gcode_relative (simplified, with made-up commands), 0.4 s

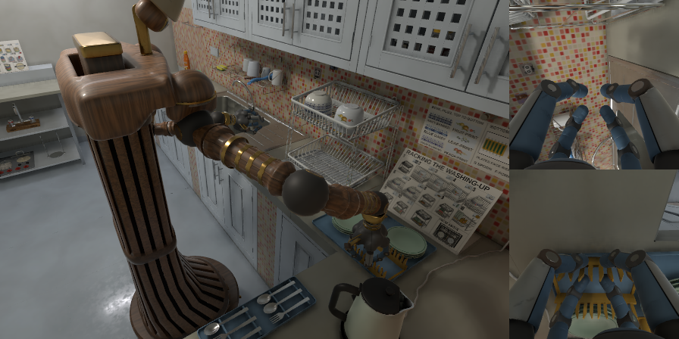R 562 -642 53, 11 -1 -99, 72 69 7, 32, tips 0 -26 179, 26 0 179, 0 26 178, -26 0 179. L 680 315 226, 95 2 -30, -22 -63 -74, 36, tips 0 28 179, 27 0 178, 0 -27 178, -28 0 179. Base. Camera -224 -1110 980, 44 72 -54, 85 -52 0

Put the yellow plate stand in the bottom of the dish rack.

T1 G91 G1 X0.0 Y0.0 Z0.0 A0.0 B0.0 C0.0 S19.6
T1 M100 (thumb) 0.0 6.8 0.1
T1 M100 (index) -6.1 0.0 0.1
T1 M100 (middle) 0.0 -5.9 0.3
T1 M100 (ring) 6.7 0.0 0.4
T2 G91 G1 X0.0 Y0.0 Z0.0 A0.0 B0.0 C0.0 S35.7
